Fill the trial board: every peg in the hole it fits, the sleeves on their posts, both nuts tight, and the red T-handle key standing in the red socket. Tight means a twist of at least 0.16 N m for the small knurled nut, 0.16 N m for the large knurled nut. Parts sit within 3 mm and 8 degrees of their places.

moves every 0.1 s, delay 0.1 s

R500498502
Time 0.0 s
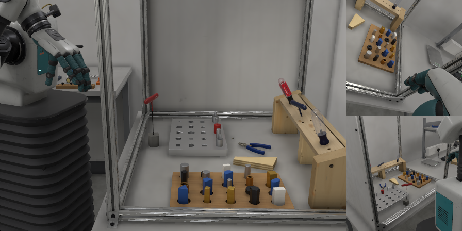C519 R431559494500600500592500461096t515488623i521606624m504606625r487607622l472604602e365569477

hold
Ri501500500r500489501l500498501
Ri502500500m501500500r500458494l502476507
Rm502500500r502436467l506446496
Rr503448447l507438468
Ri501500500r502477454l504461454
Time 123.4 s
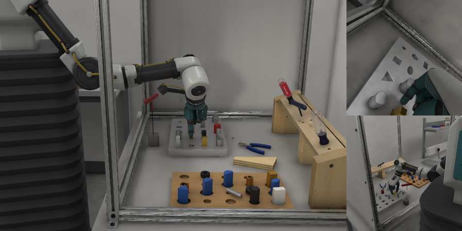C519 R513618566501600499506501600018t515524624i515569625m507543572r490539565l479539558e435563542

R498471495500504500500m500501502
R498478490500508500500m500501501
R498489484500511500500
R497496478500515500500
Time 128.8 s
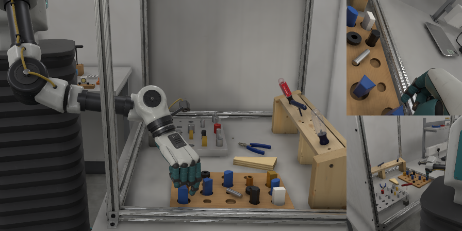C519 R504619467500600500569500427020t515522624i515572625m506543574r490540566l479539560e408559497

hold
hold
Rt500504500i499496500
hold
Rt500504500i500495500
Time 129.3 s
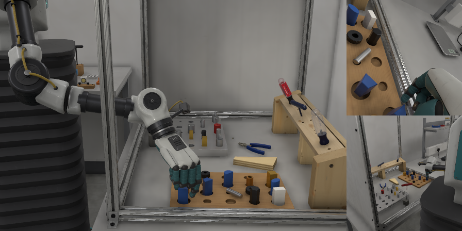C519 R504620467500600500569500427018t515524624i515570625m506543574r490540566l479539560e408559497

Rt500503500i500495500
Rt500503500i500495500
Rt500503500i500495500
Rt500503500i501495500
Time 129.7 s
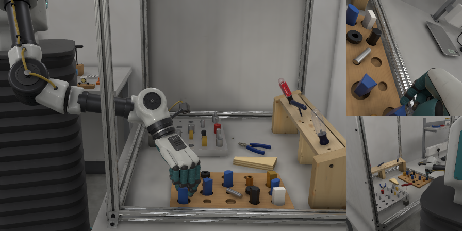C519 R504620467500600500569500427011t515528624i515565626m506543574r490540566l479539560e408559497

Rt500501500i500499500
Rt500503499i500495498
Rt501508498i501492497m500500497r500500497l500500498
Rt501510498i502490497l501500497
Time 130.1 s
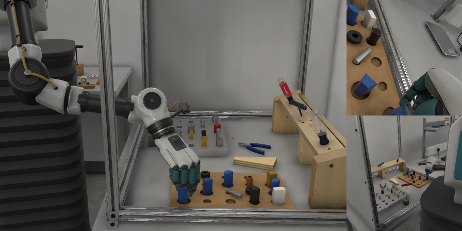C519 R504619467500600500569500427010t515528624i515562625m506544574r490540566l479539560e408559497

Rm500500497r500500497
Rt501510498m500500497r500500497l501501497
R500495501t500504499i500495499m500500497r500500497
R500490501t499500500i499500500m500500497r500500497l500500498
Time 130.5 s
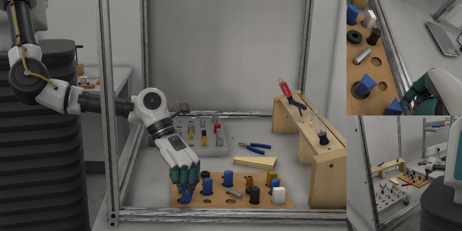C519 R504619467500600500568500427000t516537623i517554623m506544570r490540562l479540556e408559496

R499487501t499498502i499503503m500500505r500500505l500499504
R499486501
R499488501t500502501i500500501
Rt500505500i501494500
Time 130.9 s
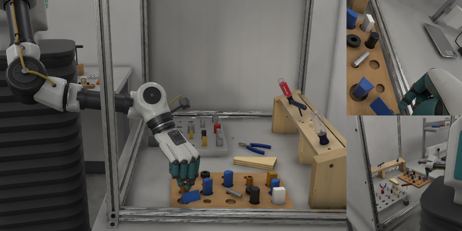C519 R504615467500600500569500427001t515535624i516557626m506544574r490540565l479539559e407556494

Rt500505500
R500498501t500505500i501495500
Rt500504500i500497499
Rt500503499i500495498
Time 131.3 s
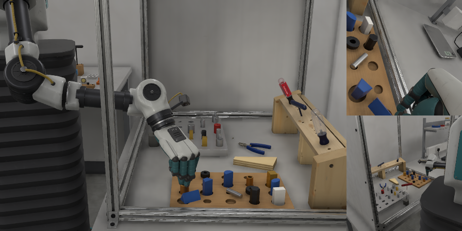C519 R504614467500600500568500427000t515540625i517552626m506544574r490540566l479539559e407556493

R500497501t501505498i501493498m500500499r500500499
R504492500t500499499i500499500
R508488499500501500500t500491500i499510501
R515488492500504500500t500485500i498518500m500500501r500500501
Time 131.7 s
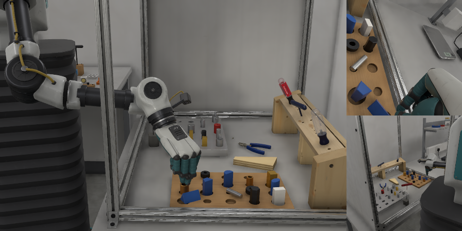C519 R506612466500600500568500427000t515538624i516553626m506544573r490540565l479539559e408556493

R522491485500506500500t500486500i498520500
R525495481500508500500i499514499
R523498481500508500500i500505499
R518499485500507499500
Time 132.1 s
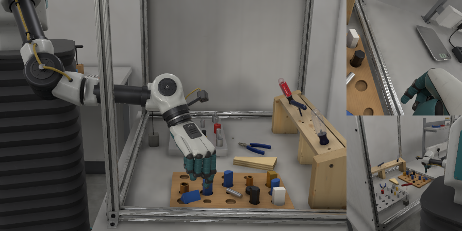C519 R515610459500600501560501420018t515525624i515571626m506544575r490540566l479539559e422555499

R511498491499505499500
R505498496
hold
R498498500500500500500
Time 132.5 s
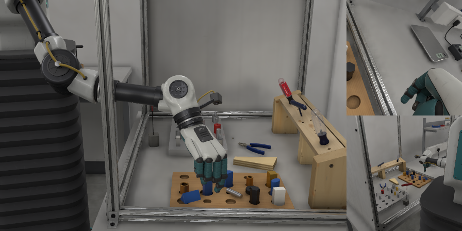C519 R519610456500600500557500418018t515524624i515570626m506544575r490540566l479539559e428554502

hold
hold
hold
B507497505
B518491514
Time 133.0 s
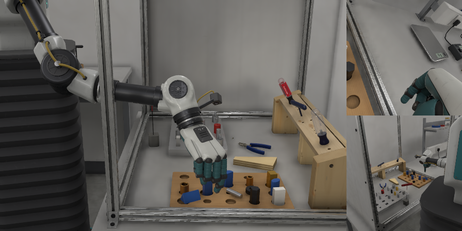C519 R519610456500600500557500418018t515524624i515570626m506544575r490540566l479539559e429554502

B528487521
B533485525
B531486524
B523489518
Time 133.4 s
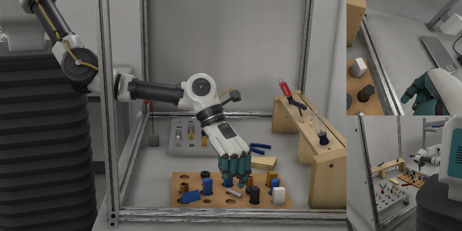C519 R541611462500600501562501421018t515524624i515570626m506544575r490540566l479539559e449553503

B511495509
hold
hold
hold
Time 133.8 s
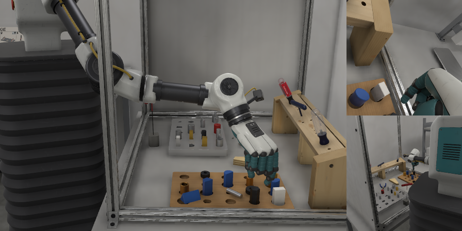C519 R548610466500600500564500423018t515524624i515570626m506544575r490540566l479539559e451554502

R503501501
hold
hold
hold
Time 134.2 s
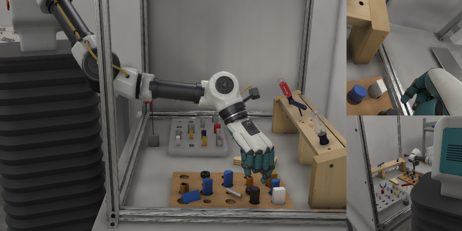C519 R548610465500600501564500423018t515524624i515570626m506544575r490540566l479539559e453554504

hold
hold
hold
R499502501
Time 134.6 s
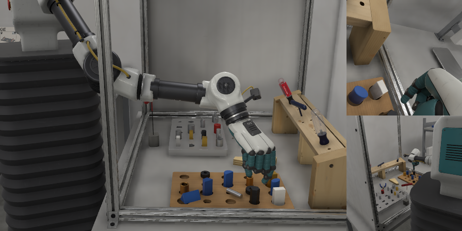C519 R548610466500600500564500423018t515524624i515570626m506544575r490540566l479539559e453554503

R498506501500499500500
R498507502
R497507501499499500500
R497507501499499500500
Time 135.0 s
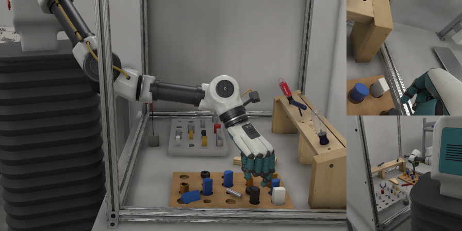C519 R547613466500600500564500424018t515524624i515570626m506544575r490540566l479539559e453554505

R497507501500499500500
R499507502500499500500
R499507501
R499506501
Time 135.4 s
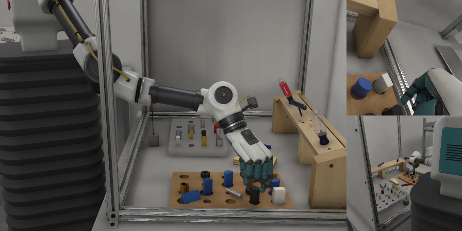C519 R547617466500600500566500424018t515524624i515570626m506544575r490540566l479539559e453555506

R499505501
hold
hold
hold
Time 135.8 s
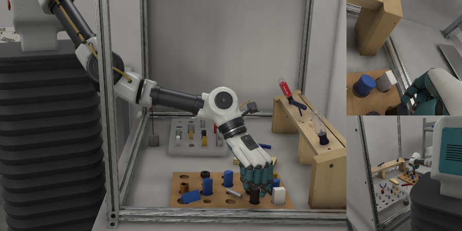C519 R547619466500600500566500424018t515524624i515570626m506544575r490540566l479539559e454555507

hold
Rt500504500i500494500
hold
Rt500504500i500494500
Rt500504500i500494500
Ri500494500
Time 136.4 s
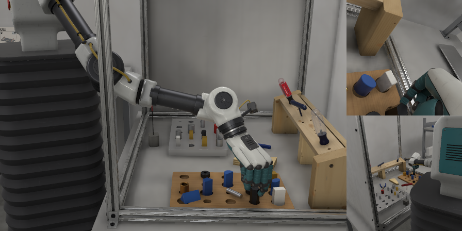C519 R547619466500600500566500424011t515528624i515564626m506544575r490540566l479539559e454555507

Rt500504500i501493499
Rt500501500i501496499
Rt500507498i501492497m500500498r500500498l500500499
Rt501513496i502487495m500500497r500500497l500500497
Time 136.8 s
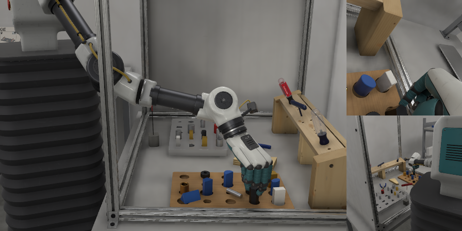C519 R547619466500600500566500424009t515529625i516561626m506544575r490540566l479539559e454555507

Rt501515495i502486495
Rm500500497r500500497
R499498501m500500497r500500497l501501498
Rm500500497l501501498
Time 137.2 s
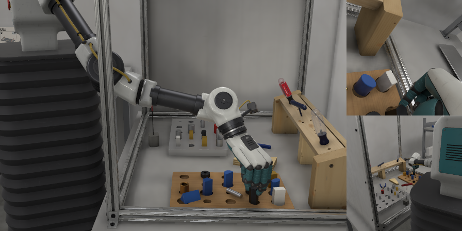C519 R547619466500600500566500424007t515530624i516560625m506544571r491540563l479539556e454555507

Ri502486495m500500497r500500497l501501498
Rm500500497l500500498
R498497501m500500497r499500497l500500498
R498491501
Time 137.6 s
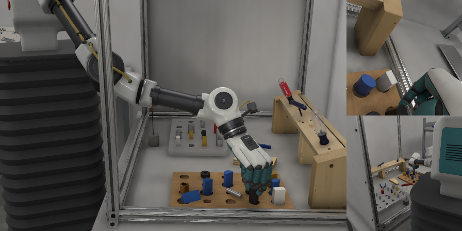C519 R547619466500600500566500424007t515530624i516560625m507544567r491540559l479540553e454555507

R499483500t502514496m500500497r500501498l500501498
R499474501
R498469502500499500500
R496470507500496500500m500501498r499501499l500501499
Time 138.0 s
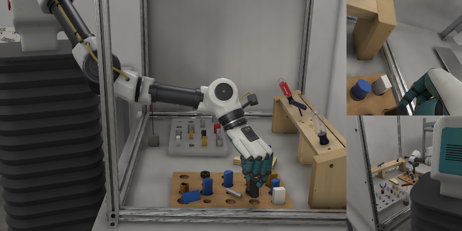C519 R547611466500600500566500425007t515530624i516560625m507544564r491541557l479541552e451554503

R494476514500493500500
R492486521500489500500
R491494526500486500500r500501499
R489498530501484500500
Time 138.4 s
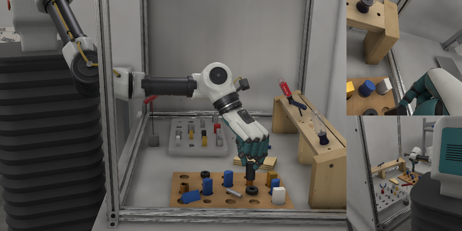C519 R544605474500600499576499435008t515530624i516560625m507545563r490542557l478542551e444555497

R489498532501483500500
R489498533500483500500
R489498533500483500500
R489498533501483501500
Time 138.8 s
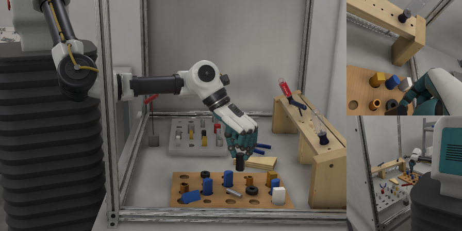C519 R540605487500600499590499456008t515530624i516560625m507545563r490542556l478542551e436556495

R488498533501482501500
R488498533500482500500
R488498533500483500500
R488498534501483500500
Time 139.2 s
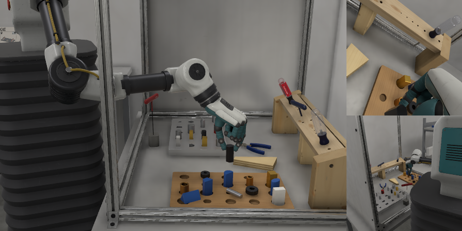C519 R535605501500600499598500480008t515530624i516560625m507545563r490542556l478542551e431558494

R489498533501483500500
R489499533500482500500
R489498533500482500500
R489498534500483500500
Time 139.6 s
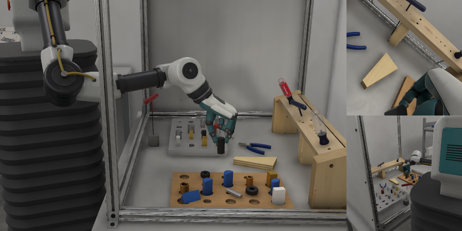C519 R531605515500600499600500506008t516530624i516560625m507545563r490542556l478542551e428560496

R489498533501483500500
R488498533501483501500
R488498533500482501500
R489498533500483500500
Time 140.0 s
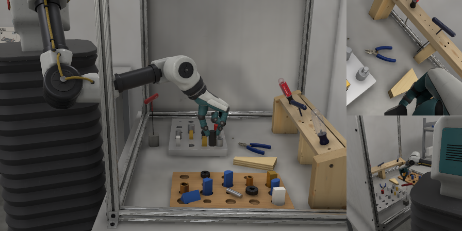C519 R526605528500600499595501531008t516530624i516560625m507545563r490542556l478542551e426564501

R489499533501483500500
R489499533500483500500
R490498533500482500500
R489498533500483500500
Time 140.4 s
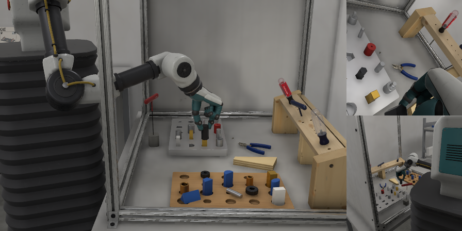C519 R522605542500600499584500554008t516530624i516560625m507545563r490542556l478542551e426568509

R490498531500484500500
R491498527501486500500
R492498522501488501500
R493498517500491501500
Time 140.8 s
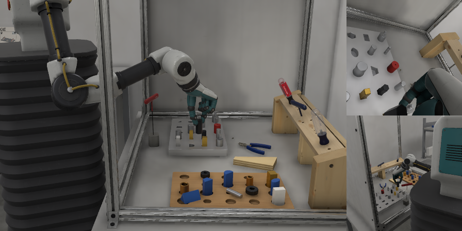C519 R518605553500600500571500570008t516530624i516560625m507545563r490542556l478542551e427571517

R496498512500494500500
R498498506500497500500
R499498502
hold
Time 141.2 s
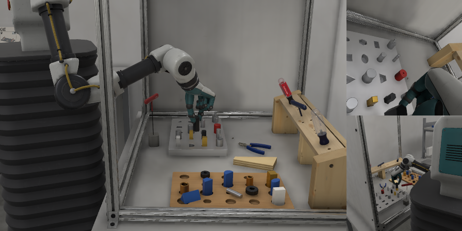C519 R517605556500600500567500574008t516530624i516560625m507545563r490542556l478542551e427572519

hold
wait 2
R500499502
hold
hold
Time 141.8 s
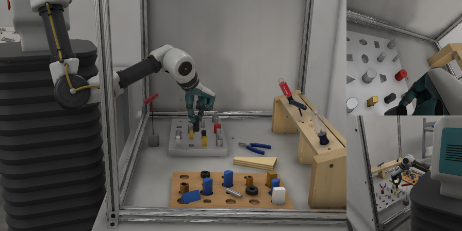C519 R517605557500600500567500574008t516530624i516560625m507545563r490542556l478542551e427572520

hold
B501504503
B503515512
B506531525
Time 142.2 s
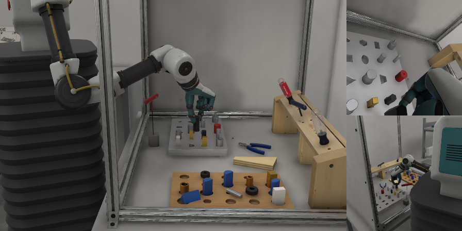C519 R517605560500600500566500575008t516530624i516560625m507545563r490542556l478542551e428572523

B509544535
B510551540
B510551540
B508544534
